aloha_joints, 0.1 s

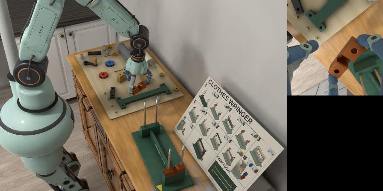R joints 20 17 117 10 47 43, 388 -111 185, -3 13 -99, 33 -94 -13, 75, tips 0 -39 145, 45 21 146, -44 20 146. Torso joints 322. Base. Camera -50 -1070 1061, 33 67 -67, 90 -44 1
[0.349, 0.292, 2.048, 0.181, 0.821, 0.759, 0.53, 0.000, -0.039, 0.145, 0.045, 0.021, 0.146, -0.044, 0.020, 0.146, 0.322, 0.000, 0.000, 0.000]

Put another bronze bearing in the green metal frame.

[0.469, 0.270, 1.959, 0.168, 0.929, 0.829, 0.43, 0.000, -0.039, 0.145, 0.031, 0.018, 0.145, -0.030, 0.017, 0.145, 0.322, 0.000, 0.000, -0.001]
